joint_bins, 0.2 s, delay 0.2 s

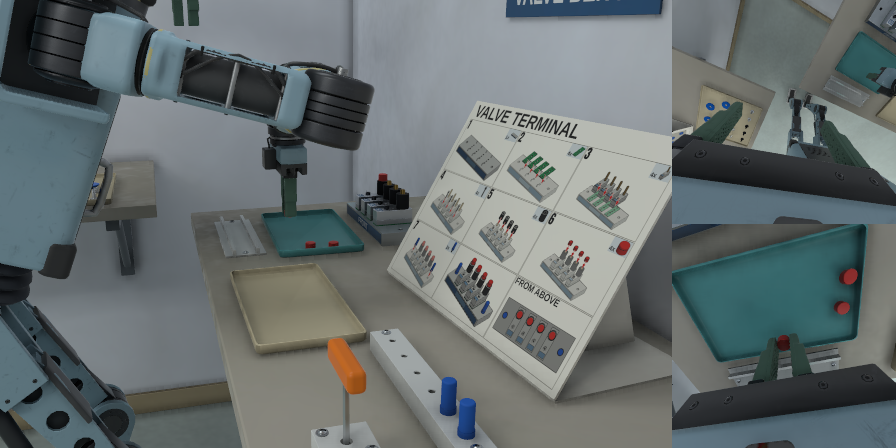R joints 96 25 -88 110 -106 90 -84, 412 -62 56, 0 0 -100, -20 -98 0, 17. L joints 10 127 45 121 -45 92 -129, 330 279 391, 0 0 -100, 0 -100 0, 110. Torso joints 444. Base. Camera -52 -1196 381, 42 86 -28, 90 -44 -1

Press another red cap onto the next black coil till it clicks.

137 122 134 97 135 132 103 19 128 128 128 128 128 128 128 255 128 128 128 128
